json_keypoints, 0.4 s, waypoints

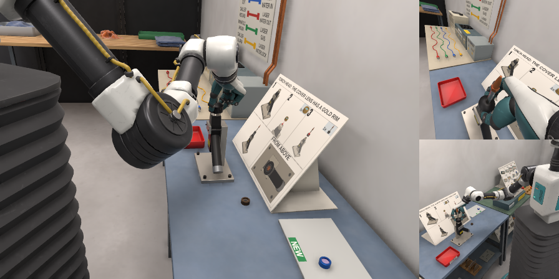R 475 -357 208, 12 36 -93, 95 -32 0, 33, tips 14 24 124, 25 72 125, 7 72 125, -9 41 58, -21 40 53. Base. Camera -329 -638 507, 84 31 -43, 37 -93 6
{"arm": {"points": [461.0, -399.4, 318.9, 449.7, -348.1, 207.8, 500.2, -365.3, 207.5], "thumb": [13.5, 23.9, 124.0], "index": [24.8, 72.4, 125.4], "middle": [6.5, 72.1, 124.9], "ring": [-9.4, 40.5, 57.9], "little": [-21.2, 40.2, 52.7]}, "base": [0.0, 0.0, 0.000]}

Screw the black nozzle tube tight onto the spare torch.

{"arm": {"points": [435.2, -375.5, 319.0, 464.7, -336.7, 207.7, 483.7, -370.7, 207.7], "thumb": [18.4, 45.8, 118.0], "index": [21.8, 58.3, 122.3], "middle": [5.7, 60.1, 121.2], "ring": [-9.9, 41.3, 56.7], "little": [-20.9, 40.6, 52.3]}}
